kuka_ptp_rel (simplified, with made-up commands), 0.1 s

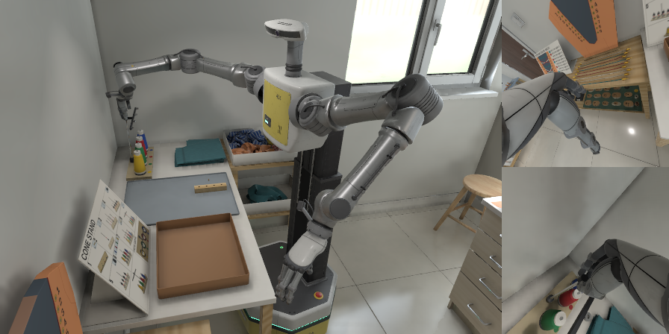R joints 71 76 -73 67 -121 88 -88, 648 -619 280, -3 -4 -100, 8 -100 3, 10, tips 16 36 134, 25 62 135, 6 63 135, -11 47 60. L joints 35 122 -77 111 -113 15 -124, 378 618 214, 0 0 -100, -92 -40 0, 104, tips 9 10 133, 25 -112 135, 6 -113 135, -11 -113 131. Torso joints 771. Base. Camera 784 1188 948, -37 -79 -49, -91 42 2

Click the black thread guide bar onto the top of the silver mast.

R: PTP_REL {A1 -0.23, A2 -0.11, A3 -0.06, A4 0.09, A5 -0.08, A6 -0.32, A7 0.10}
R: GRIP(0.0)
L: PTP_REL {A1 -0.03, A2 -0.01, A3 -0.02, A4 -0.05, A5 0.06, A6 -0.07, A7 -0.07}
